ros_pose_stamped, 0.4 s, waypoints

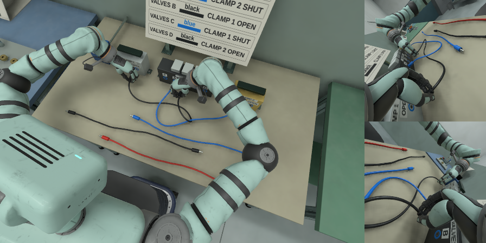R 569 -86 47, 0 0 -100, -5 100 0, 8, tips 11 29 104, 19 50 105, 5 50 105. L 573 135 46, -2 0 -100, -12 99 0, 8, tips 13 -29 105, 20 -50 105, 6 -49 105. Base. Camera 227 -218 687, 35 12 -93, 33 -94 0
right_pose: {position: {x: 0.5686, y: -0.0864, z: 0.0470}, orientation: {x: -0.024, y: 1.000, z: 0.001, w: 0.001}}
right_gripper: {position: 0.0081}
right_thumb: {thumb_x: 0.0106, thumb_y: 0.0291, thumb_z: 0.1040}
right_index: {index_x: 0.0193, index_y: 0.0497, index_z: 0.1050}
right_middle: {middle_x: 0.0049, middle_y: 0.0499, middle_z: 0.1052}
left_pose: {position: {x: 0.5733, y: 0.1354, z: 0.0460}, orientation: {x: 0.058, y: -0.998, z: 0.000, w: 0.008}}
left_gripper: {position: 0.0081}
left_thumb: {thumb_x: 0.0135, thumb_y: -0.0286, thumb_z: 0.1046}
left_index: {index_x: 0.0204, index_y: -0.0496, index_z: 0.1053}
left_middle: {middle_x: 0.0063, middle_y: -0.0490, middle_z: 0.1048}
base: {forward: 0.0000, left: 0.0000, turn_left: 0.000}

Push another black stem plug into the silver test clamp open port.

right_pose: {position: {x: 0.5688, y: -0.0863, z: 0.0466}, orientation: {x: -0.018, y: 1.000, z: 0.002, w: -0.001}}
right_gripper: {position: 0.0000}
right_thumb: {thumb_x: 0.0141, thumb_y: 0.0515, thumb_z: 0.0948}
right_index: {index_x: 0.0179, index_y: 0.0398, index_z: 0.1010}
right_middle: {middle_x: 0.0046, middle_y: 0.0393, middle_z: 0.1001}
left_pose: {position: {x: 0.5717, y: 0.1362, z: 0.0452}, orientation: {x: 0.057, y: -0.998, z: 0.000, w: 0.011}}
left_gripper: {position: 0.0000}
left_thumb: {thumb_x: 0.0137, thumb_y: -0.0506, thumb_z: 0.0956}
left_index: {index_x: 0.0173, index_y: -0.0378, index_z: 0.1001}
left_middle: {middle_x: 0.0048, middle_y: -0.0375, middle_z: 0.0990}
base: {forward: -0.0003, left: -0.0001, turn_left: 0.000}
